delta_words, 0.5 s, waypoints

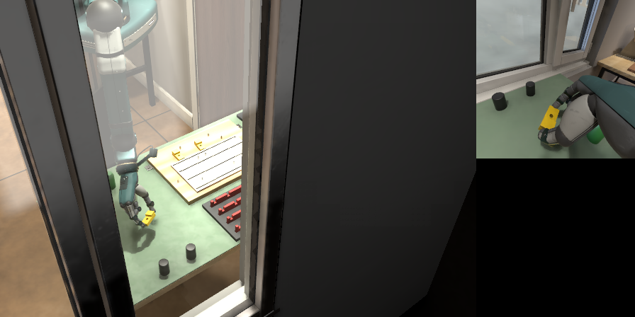R -255 1195 1104, 50 84 -22, -39 -1 -92, 29, tips 15 15 124, 15 74 125, 6 44 69. Base. Camera 1257, 1 66 75, 100 -1 0

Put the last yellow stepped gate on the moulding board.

R right 82 up 6 away 174 tipaway 1 ccw 17 tipleft 3 close 15t500504500i500496499m500500501 B500500500
